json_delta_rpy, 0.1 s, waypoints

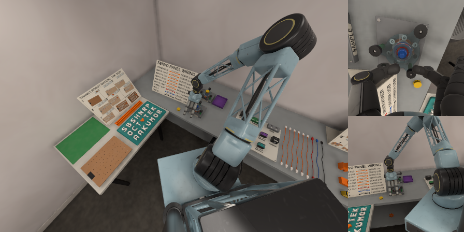R 604 -139 64, 1 0 -100, -74 67 0, 28, tips 0 -26 158, 30 124 158, 0 25 160, -30 124 157. Base. Camera 9 185 872, 54 -13 -83, -24 -97 0

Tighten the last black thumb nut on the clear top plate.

{"arm": {"position": {"x": 8.9, "y": 20.9, "z": -0.1}, "rotation": {"roll": -0.1, "pitch": -0.2, "yaw": -0.2}, "grip": 0.17, "thumb": {"thumb_x": 0.0, "thumb_y": 0.2, "thumb_z": 0.1}, "index": {"index_x": 0.0, "index_y": 0.2, "index_z": -0.2}, "middle": {"middle_x": 0.0, "middle_y": -2.3, "middle_z": -0.4}, "ring": {"ring_x": 0.0, "ring_y": 0.2, "ring_z": -0.1}}, "base": {"forward": -0.1, "left": 0.0, "turn_left": 0.0}}
